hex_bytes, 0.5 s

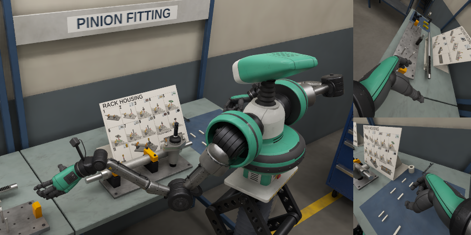R 346 955 1758, -35 79 -51, -83 0 56, 23, tips 15 20 125, 15 73 125, 6 44 74, -10 40 66, -21 39 59. L -390 928 1141, -67 48 57, 49 -30 82, 96, tips 15 12 123, 21 -106 124, 4 -106 125, -13 -107 122, -28 -104 102. Base. Camera 1091, 4 49 87, 100 -8 0

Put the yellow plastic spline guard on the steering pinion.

3993ED6D178A81C89EC34800800800800800800800800800800800800800800800800800800800800800000800800800800800800800800800800800800800800800800800800
